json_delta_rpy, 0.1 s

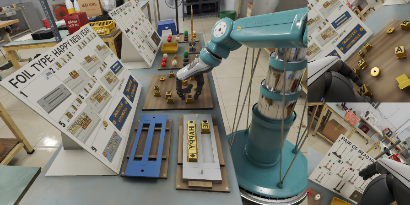R 464 -89 320, 0 0 -100, 100 0 0, 96, tips 15 -12 123, 21 106 124, 4 106 125. L 308 297 22, 0 0 -100, -95 -30 0, 14, tips 15 -26 125, 15 -67 125, 6 -44 74. Base. Camera 170 821 379, 38 -73 -56, -92 -38 -13

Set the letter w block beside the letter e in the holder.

{"left": {"grip": 0.08, "thumb": {"thumb_x": 0.0, "thumb_y": -2.0, "thumb_z": 0.0}, "index": {"index_x": 0.0, "index_y": 2.0, "index_z": 0.0}}}
